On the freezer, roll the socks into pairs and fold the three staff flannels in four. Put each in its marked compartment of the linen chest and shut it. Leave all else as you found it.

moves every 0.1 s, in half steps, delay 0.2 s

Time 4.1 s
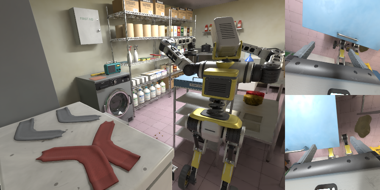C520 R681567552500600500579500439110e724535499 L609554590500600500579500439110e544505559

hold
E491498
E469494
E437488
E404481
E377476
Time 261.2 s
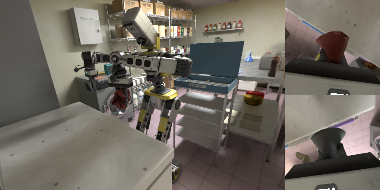C520 R409567488501600500437500578026e397521558 L469567417500600501408499539026e539525407

B490500500
B489500500
B489500500
B490500500
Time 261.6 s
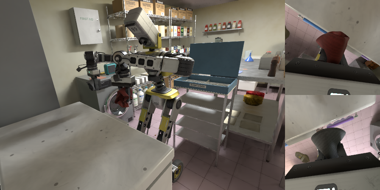C520 R412567491500600500437500578026e400521561 L472567420500600501408499539026e542525410

B491500500
B491500500
B491500499
B492500499
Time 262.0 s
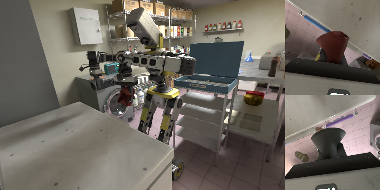C520 R415567494500600500437500578026e403521564 L475567424500600501408499539026e545525413

B494500500
B495500501
B496500500
B497500500
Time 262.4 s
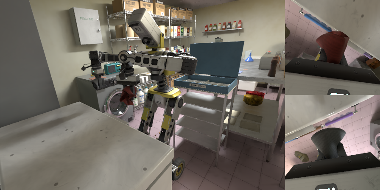C520 R417567496500600500437500578026e405521567 L477567426500600501408499539026e548525415

hold
B498500500
B496500500
B493500500
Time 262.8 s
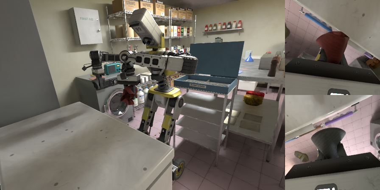C520 R418567497500600500437500578026e406521568 L478567427500600501408499539026e549525416

B492500500
B493500500
B495500500
B498500502
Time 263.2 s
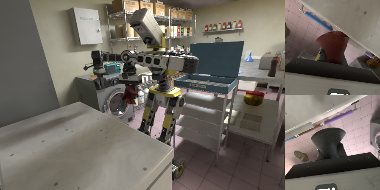C520 R420567499500600500437500578026e408521569 L480567429500600501408499539026e550525418

B500500511
B501500527
R500500497 L501500499 B500500543
Re500494500 L503500497 B500500556
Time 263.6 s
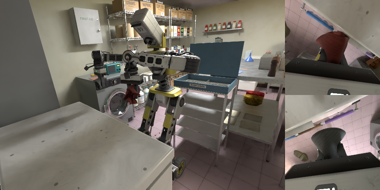C520 R421567497501600500435500576026e409521569 L483567428500600501407500537026e553525419

R503500497 L504500499 B500500564
L503500500500498500500 B500500568
B500500566
L500500500 B500500559
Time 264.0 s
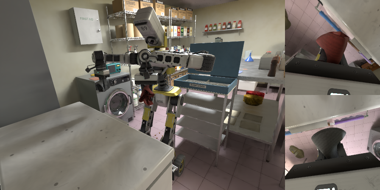C520 R430567478500600500423500564026e406521549 L504567421500600501402499521026e572525424

B500500547
R498498501 B500500533
L498500501 B500500517
R497500503
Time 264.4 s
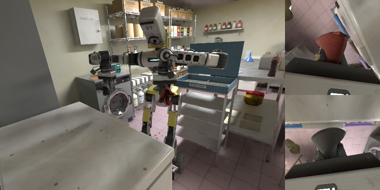C520 R442567463500600501414500551026e406521526 L524567418499600501400499504025e592525433

L496498502499502498500
B500500501
L499500498500500500500 B500500504
B500500505
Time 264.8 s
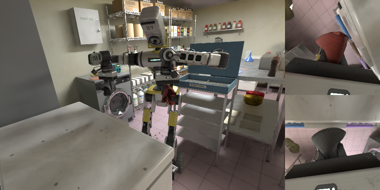C520 R443567462500600500413500549026e407521523 L525567419500600500400500503025e595525435

B500500505
B500500506
B500500508
B500500509
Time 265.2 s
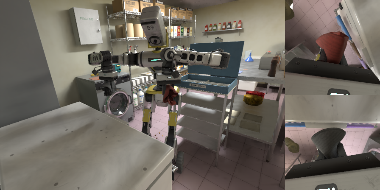C520 R444567460500600500412500548026e407521521 L527567418500600500400500501025e596525436

B500500509
B500500510
B500500511
B500500512
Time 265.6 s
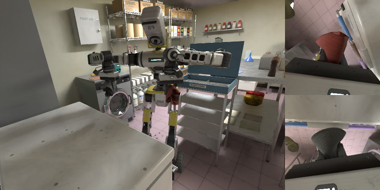C520 R446567458500600501411500545026e407521518 L530567418500600500400500498025e598525437

B500500512
B500500513
B500500514
B500500515
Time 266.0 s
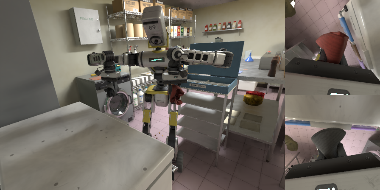C520 R450567455500600501409500542026e408521514 L535567418500600500400500495025e602525440

B500500515
B500500516
B500500516
B500500517
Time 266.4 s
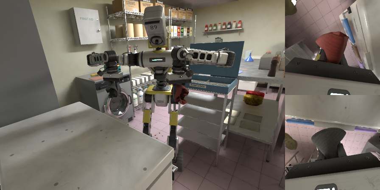C520 R453567451500600501408500538026e409521509 L540567418500600500400500490025e606525443

B500500517
B500500517
B500500517
B500500518
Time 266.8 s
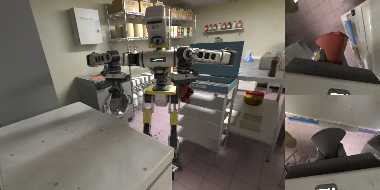C520 R458567447500600501406500533026e411521502 L547567419500600500401500485025e611525447

B500500518
B500500518
B500500518
B500500518
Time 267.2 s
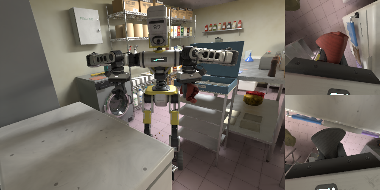C520 R463567444500600501404500528026e413521496 L553567420500600500402500480025e616525451

B500500518
B500500518
B500500518
B500500517
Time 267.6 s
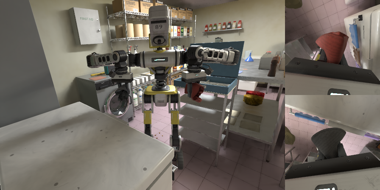C520 R469567440500600501403500523026e416521490 L560567421500600500403500475025e621525456

B500500517
B500500517
B500500516
B500500515
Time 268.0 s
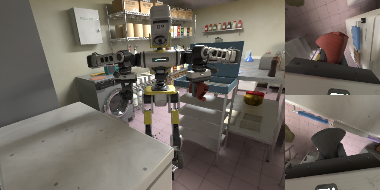C520 R474567437500600501402500518026e419521484 L566567423500600500405500470025e625525461

B500500515
B500500515
B500500514
B500500513
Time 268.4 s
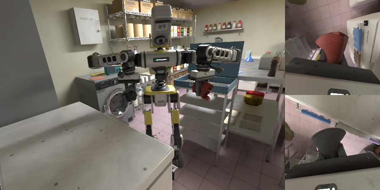C520 R479567434500600501401500513026e422521478 L571567425500600500406500465025e629525465

B500500512
B500500511
B500500510
B500500510
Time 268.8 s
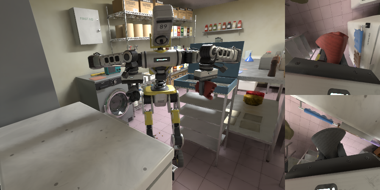C520 R483567432500600501400500509026e424521474 L576567427500600500408500462025e632525469

B500500509
B500500508
B500500507
B500500506
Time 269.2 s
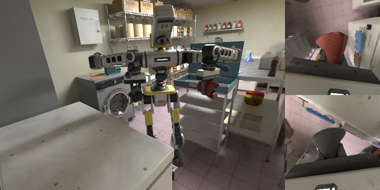C520 R487567431500600501400500506026e427521470 L580567428500600500409500459025e634525473

B500500505
B500500504
hold
B500500501
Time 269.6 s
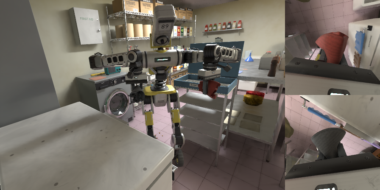C520 R488567430500600501400500505026e428521469 L581567429500600500410500457025e635525474

B500500502
B500500508
B500500522
L502500502 B500500539
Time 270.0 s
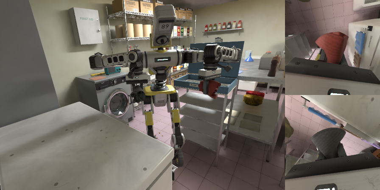C520 R489567430500600501400500504026e428521468 L582567429500600500410500457025e636525475

R504500498 B500500553
B500500562
L502500500 B500500567
B500500567
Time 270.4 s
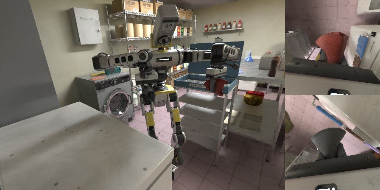C520 R504567425500600501400500491026e436521458 L596567437500600500416500446025e642525486

B500500562
B500500552
B500500539
L498500499 B500500523
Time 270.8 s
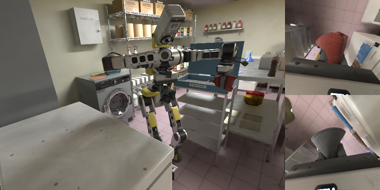C520 R526567422500600501404500472026e455521441 L615567451499600500428500430025e651525510

R497498501
L496500498 B500500501
R498500499
B500500502
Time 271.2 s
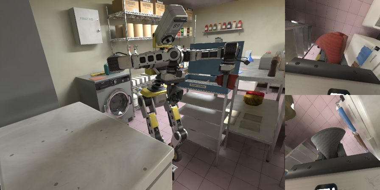C520 R533567422500600501406500467026e463521435 L620567456499600500432500426025e653525519

B500500504
B500500506
B500500507
B500500507
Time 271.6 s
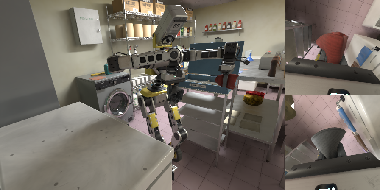C520 R534567422500600501406500466026e463521435 L620567457500600500433500426025e653525519

B500500508
B500500509
B500500510
B500500510
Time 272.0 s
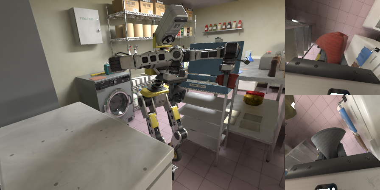C520 R537567422500600501407500464026e466521433 L622567459500600500435500424025e653525522

B500500511
B500500512
B500500513
B500500514
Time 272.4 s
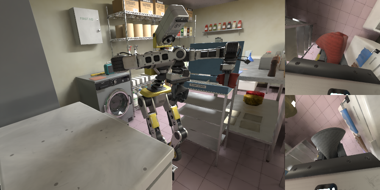C520 R541567422500600501408500461026e469521431 L625567462500600500437500422025e654525526

B500500514
B500500515
B500500516
B500500516
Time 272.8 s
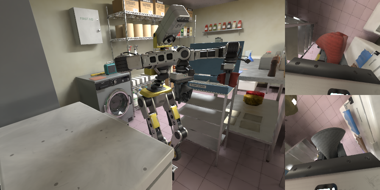C520 R546567423500600501410500457026e474521429 L628567466499600500440500420025e654525531

B500500516
B500500517
B500500517
B500500518
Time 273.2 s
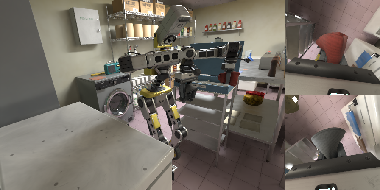C520 R551567424500600501412500453026e479521426 L632567470499600500444500417025e655525537

B500500518
B500500518
B500500518
B500500518
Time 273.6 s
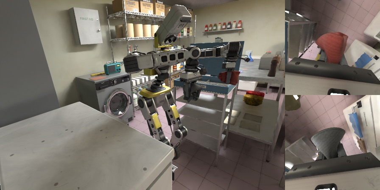C520 R558567425500600501415500448026e485521423 L635567476499600500449500414025e655525544

B500500518
B500500518
B500500518
B500500517
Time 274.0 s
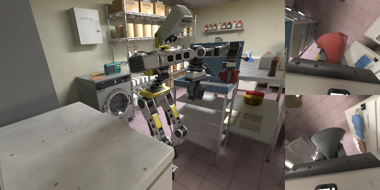C520 R564567427500600501418500443026e492521421 L639567482499600500454500411025e654525550

B500500517
B500500517
B500500517
B500500516
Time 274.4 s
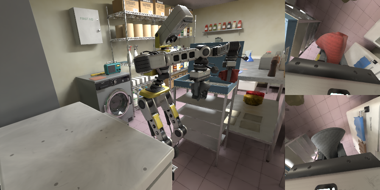C520 R570567428500600500421500439026e498521419 L642567487499600500459500409025e654525557

B500500516
B500500515
B500500515
B500500514
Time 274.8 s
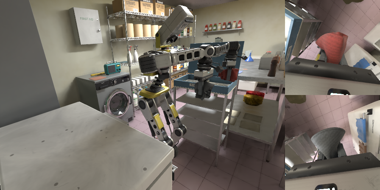C520 R575567430500600500424500435026e504521418 L644567493499600500463500407025e653525563

B500500513
B500500512
B500500512
B500500511
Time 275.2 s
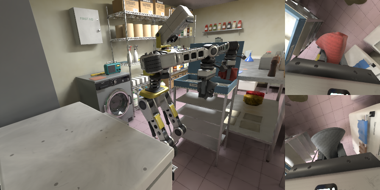C520 R580567432500600500427500432026e510521416 L646567498499600500467500406025e652525568

B500500510
B500500509
B500500509
B500500508
